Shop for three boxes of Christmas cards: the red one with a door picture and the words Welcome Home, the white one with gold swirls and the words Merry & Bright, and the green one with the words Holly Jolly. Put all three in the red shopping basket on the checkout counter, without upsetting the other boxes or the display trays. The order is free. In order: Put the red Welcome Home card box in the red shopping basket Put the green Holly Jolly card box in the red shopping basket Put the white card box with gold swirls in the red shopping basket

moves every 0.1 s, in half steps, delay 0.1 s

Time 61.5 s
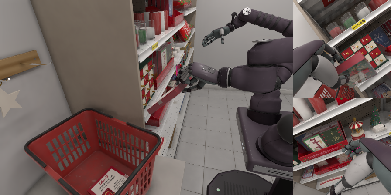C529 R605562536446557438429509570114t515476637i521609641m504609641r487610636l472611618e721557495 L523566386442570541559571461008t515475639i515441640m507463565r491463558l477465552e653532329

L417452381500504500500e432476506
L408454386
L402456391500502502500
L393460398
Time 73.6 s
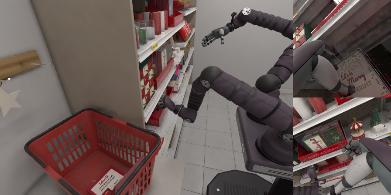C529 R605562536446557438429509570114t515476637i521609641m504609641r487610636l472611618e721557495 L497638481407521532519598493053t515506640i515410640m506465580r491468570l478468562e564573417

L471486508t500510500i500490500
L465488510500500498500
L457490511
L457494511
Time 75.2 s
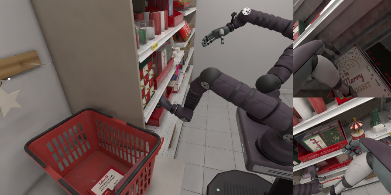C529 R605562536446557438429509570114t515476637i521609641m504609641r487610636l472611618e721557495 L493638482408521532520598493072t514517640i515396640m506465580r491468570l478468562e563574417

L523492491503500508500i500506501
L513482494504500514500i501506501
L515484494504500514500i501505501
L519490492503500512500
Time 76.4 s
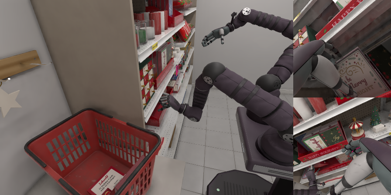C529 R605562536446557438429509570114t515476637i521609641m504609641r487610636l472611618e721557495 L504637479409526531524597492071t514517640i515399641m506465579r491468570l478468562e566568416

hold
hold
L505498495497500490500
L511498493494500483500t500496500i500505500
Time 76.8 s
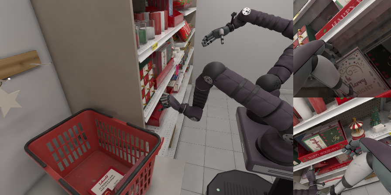C529 R605562536446557438429509570114t515476637i521609641m504609641r487610636l472611618e721557495 L504638479409527531526596491071t514517640i515399641m506465580r491468570l478468562e566568416

L517498490491500473500
L521498491490500469500t500491500i500510500
L521500491488500467500t500490499i500512500
L521500491490500467500t500490500i500512500
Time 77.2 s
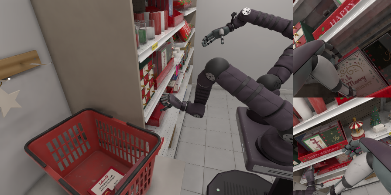C529 R605562536446557438429509570114t515476637i521609641m504609641r487610636l472611618e721557495 L507639477414542529540591486056t515508640i515409641m506465580r491468570l478468562e567561411

L519500492490500469500t500491500i500512500
L519502492490500471500t500488500i500512500
L517502492491500475500t500489500i500512500
L517502492494502481500t500491500i500505500
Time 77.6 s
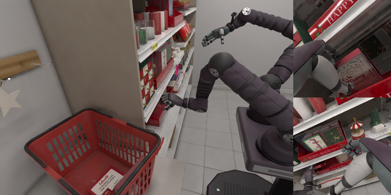C529 R605562536446557438429509570114t515476637i521609641m504609641r487610636l472611618e721557495 L511640476423558526555581481033t515494640i515427641m506465580r491468570l478468562e568554405

L513502494496502486500t500493500i500504500
L507498495t501497500i501507498m500500498r500500499
Lt501486498i502520494m500500496r500500496l500499497
Lt502474496i503530489l500500497
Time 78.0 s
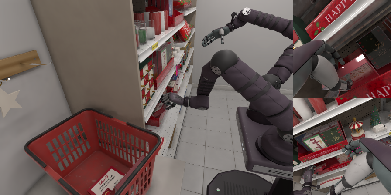C529 R605562536446557438429509570114t515476637i521609641m504609641r487610636l472611618e721557495 L512641476426562526559579480022t515488640i516436638m506465578r491467569l478468562e568552403

Lt502479497i502519493m500500496r500500496l500500497
Lt499507501i498483505m500500503r500500503l500501503
Lt499509501i498479506
Lt499510500i498478505
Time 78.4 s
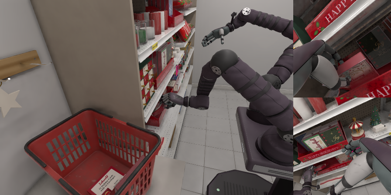C529 R605562536446557438429509570114t515476637i521609641m504609641r487610636l472611618e721557495 L512640476426562526559578480022t515486640i515432640m506465579r491468569l478469562e569552403

Lt500507500i500494501
Li500503499
Lt501500500
Lt500501500i500502500
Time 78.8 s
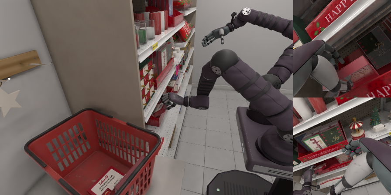C529 R605562536446557438429509570114t515476637i521609641m504609641r487610636l472611618e721557495 L512640476426562526559578480032t515493640i515428641m506465580r491467570l478469563e569552403

Lt500499500i500505500
hold
Li500506500
Li500505500
Li500505500
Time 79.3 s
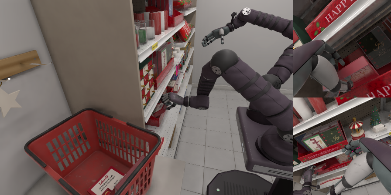C529 R605562536446557438429509570114t515476637i521609641m504609641r487610636l472611618e721557495 L512640476426562526559578480029t515493640i515433641m506465580r491467570l478469563e569552403

Li500506500
Li500505500
Li500506500
Li500506500
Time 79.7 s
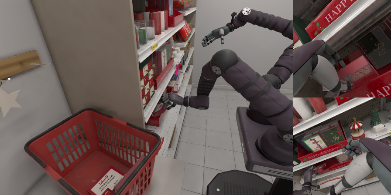C529 R605562536446557438429509570114t515476637i521609641m504609641r487610636l472611618e721557495 L512640476426562526559578480025t515493640i515439641m506465580r491467570l478469563e569552403

Li500506500
Li500506500
Li500506500
Li500506500
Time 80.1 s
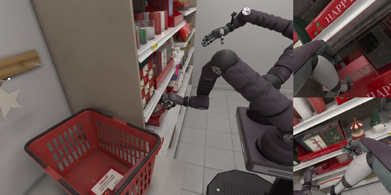C529 R605562536446557438429509570114t515476637i521609641m504609641r487610636l472611618e721557495 L512640476426562526559578480021t515493640i515447641m506465580r491467570l478469563e569552403

Li500506500
Lt500494500i500505498
Lt501481498i502514492m500500497r500500498l500499498
Lt502468494i505524485m500500496r500500496l500500497
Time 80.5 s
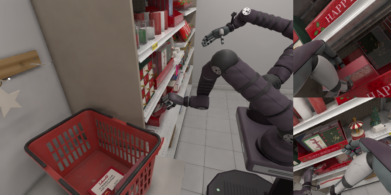C529 R605562536446557438429509570114t515476637i521609641m504609641r487610636l472611618e721557495 L512640476426562526559578480017t515491640i515453640m506465580r491467570l478469563e569552403

Lt503461490i507531479m500500496l500500497
L509492495500498502500m500500496r500500496l500500497
L521482489500498504500t503460489i507534479m500500496r500499496l500499497e503492496
L539470485501500506500m500500496l500499497
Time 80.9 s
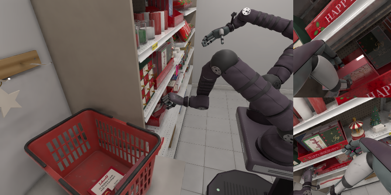C529 R605562536446557438429509570114t515476637i521609641m504609641r487610636l472611618e721557495 L513640476426562526559579480013t515488640i515454639m507464575r491467565l478468559e569552403

L550458480503500508500m500500496r500499497l500499497
L562448477503500508500t503462489i507536476m500500496r500499497l500499497
L567438474503500508500
L575428473m500499496r500499497l500499497
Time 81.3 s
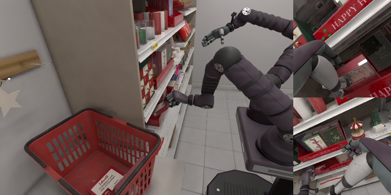C529 R605562536446557438429509570114t515476637i521609641m504609641r487610636l472611618e721557495 L520634473424559526556581481013t515486639i515452641m507464570r491466560l478467555e573547401

L583422468
L593422467500500498500
L600426464497500492500t504463490i508537475m500499498r500498499l499498499
L598436464495500489500
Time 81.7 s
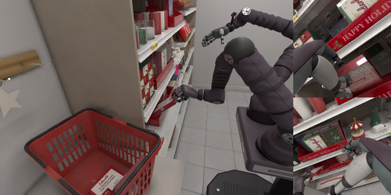C529 R605562536446557438429509570114t515476637i521609641m504609641r487610636l472611618e721557495 L533622469423558527555581481013t515486639i516452641m507463567r491465558l478466552e581537394

L592444465494500487500
L569460474495498489500
L542476483
L519490492
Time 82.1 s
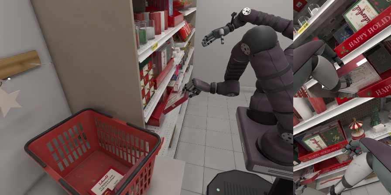C529 R605562536446557438429509570114t515476637i521609641m504609641r487610636l472611618e721557495 L547614464427564525560577479014t515486639i515453641m507462565r491463557l477464552e589530386

L505496495500500498500
hold
hold
L493482477500502498500
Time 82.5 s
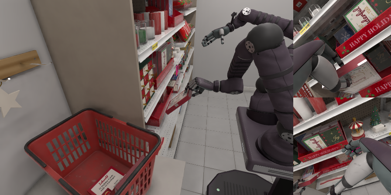C529 R605562536446557438429509570114t515476637i521609641m504609641r487610636l472611618e721557495 L549614463428565525561576479014t515486639i515453641m507462565r491463557l477464552e589530385

L484464454498502496500
L473440425497504492500
L466426403497504490500
L463416390497506490500
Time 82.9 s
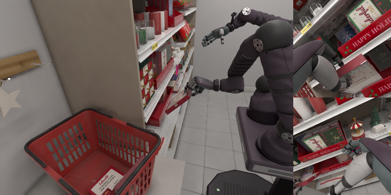C529 R605562536446557438429509570114t515476637i521609641m504609641r487610636l472611618e721557495 L546608456430567525563574477014t515486639i515453641m507462565r491463557l477464552e595525369

L462414382497506492500
L463414378497508494500
L467416373500508496500
L468418371500508498500
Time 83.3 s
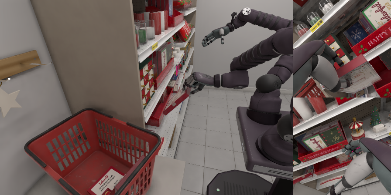C529 R605562536446557438429509570114t515476637i521609641m504609641r487610636l472611618e721557495 L540596438434571526565571473014t515486639i515453641m507462565r491463557l477464552e616523342

L470420369500508500500
L472422368502506502500
L472424368502506504500
L472424368503506506500
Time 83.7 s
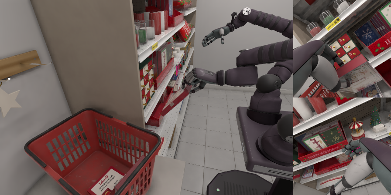C529 R605562536446557438429509570114t515476637i521609641m504609641r487610636l472611618e721557495 L535583418435571529565571471014t515486639i515453641m507462565r491463557l477464552e640530325

L472424366503508506500
L468424367503508506500
L466424369503508506500
L459424372501508506500
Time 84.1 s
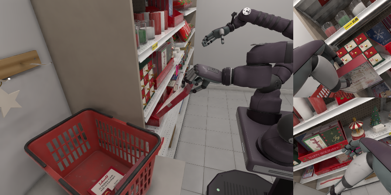C529 R605562536446557438429509570114t515476637i521609641m504609641r487610636l472611618e721557495 L530572398435569532561573469014t515486639i515453641m507462565r491463557l477464552e658535325

L453424375501508506500
L445426376498508504500
L437430379498508502500
L425436382498508500500e439470513
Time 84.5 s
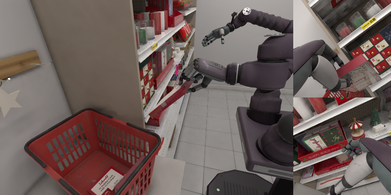C529 R605562536446557438429509570114t515476637i521609641m504609641r487610636l472611618e721557495 L523560378434567535558574467014t515486639i515453641m507462565r491463557l477464552e659532331

L416442387498508498500e416470506
L401448395500506498500
L390456404500506498500
L377464416
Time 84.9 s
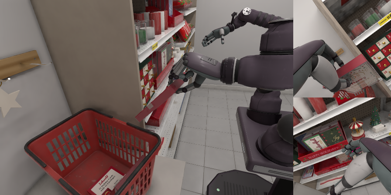C529 R605562536446557438429509570114t515476637i521609641m504609641r487610636l472611618e721557495 L510550361437568537557573463014t515486639i515453641m507462565r491463557l477464552e644527332

L369472429502504500500t502463490
L362484440502504500500
L357498451502504500500
L358518459500504498500
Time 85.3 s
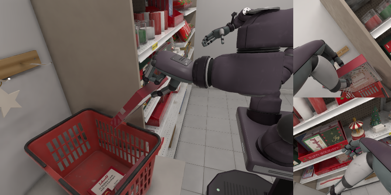C529 R605562536446557438429509570114t515476637i521609641m504609641r487610636l472611618e721557495 L489546350439569540557573462014t514486639i515453641m507462565r491463557l477464552e620525333

L361538466497504494500
L372562473493504489500
L387586479488502483500
L414606488483502476500
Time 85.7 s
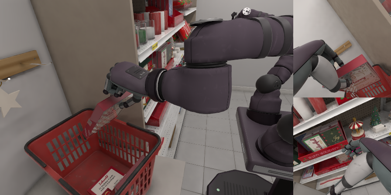C529 R605562536446557438429509570114t515476637i521609641m504609641r487610636l472611618e721557495 L468553344443572539560569459014t514486639i515453641m507462565r491463557l477464552e594530337

L441620497478500468500
L464626504476500465500
L479628509474500465500
L485628510476500469500
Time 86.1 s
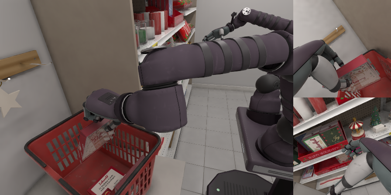C529 R605562536446557438429509570114t515476637i521609641m504609641r487610636l472611618e721557495 L458573343457585531570553451014t514486639i515453641m507462565r491463557l477464552e581535341

L487624508479500472500
L487618510483500476500
L487610510486500482500
L491592509488500485500
